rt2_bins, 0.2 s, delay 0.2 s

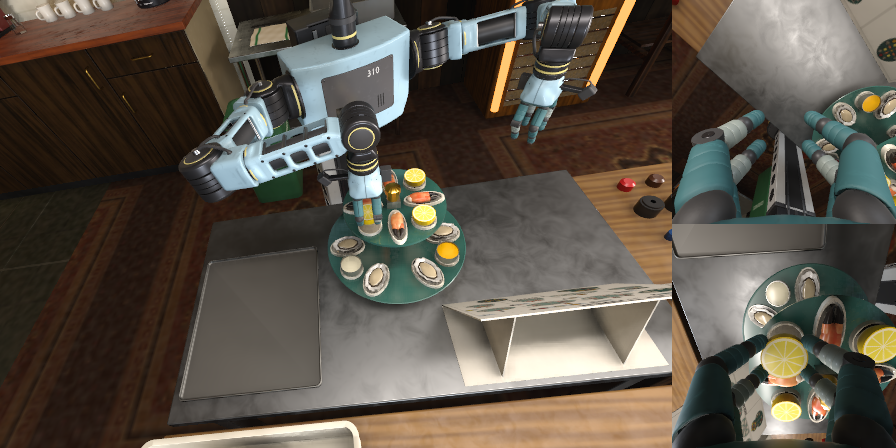R 412 -132 267, 0 -1 -100, -93 37 0, 33, tips 19 -24 130, 19 26 131, -19 25 131, -19 -24 131. L 402 295 303, 0 0 -100, 44 -90 0, 41, tips 18 29 131, 19 -28 132, -19 -28 131, -19 29 131. Base. Camera 864 -310 824, -63 14 -77, 39 91 -15

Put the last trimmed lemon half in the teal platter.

0 129 128 127 128 128 128 213 128 126 129 128 131 129 128 131 129 128 124 129 128 128 128 128 128 128 162 128 128 128 128 128 128 128 128 128 128 128 128 128 128 128
